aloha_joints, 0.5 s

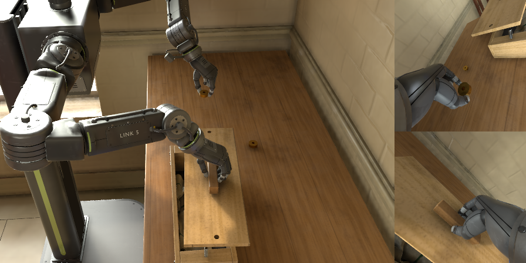R joints 56 97 -63 120 72 -49 31, 442 -415 163, 0 0 -100, 100 2 0, 17, tips 13 24 104, 18 54 105, 3 53 105, -11 52 102, -23 51 92. L joints 96 28 -104 118 55 -59 68, 458 -24 146, 0 0 -100, -82 57 0, 12, tips 13 -22 104, 13 -56 105, 5 -38 54, -9 -36 48, -18 -35 44. Torso joints 742. Base. Camera 349 -1167 893, 6 78 -62, 100 -7 0
[1.678, 0.487, -1.814, 2.066, 0.954, -1.036, 1.193, 0.15, 0.013, -0.022, 0.104, 0.013, -0.056, 0.105, 0.005, -0.038, 0.054, -0.009, -0.036, 0.048, -0.018, -0.035, 0.044, 0.980, 1.694, -1.097, 2.096, 1.251, -0.859, 0.539, 0.21, 0.013, 0.024, 0.104, 0.018, 0.054, 0.105, 0.003, 0.053, 0.105, -0.011, 0.052, 0.102, -0.023, 0.051, 0.092, 0.742, 0.000, 0.000, 0.000]

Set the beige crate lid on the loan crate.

[1.661, 0.360, -1.784, 2.071, 0.941, -1.075, 1.235, 0.00, 0.014, -0.035, 0.101, 0.015, -0.044, 0.101, 0.005, -0.038, 0.053, -0.009, -0.037, 0.047, -0.018, -0.034, 0.043, 0.950, 1.801, -1.150, 2.190, 1.225, -0.769, 0.579, 0.02, 0.012, 0.045, 0.096, 0.017, 0.041, 0.101, 0.004, 0.048, 0.103, -0.010, 0.049, 0.101, -0.022, 0.049, 0.092, 0.742, 0.000, 0.000, 0.000]
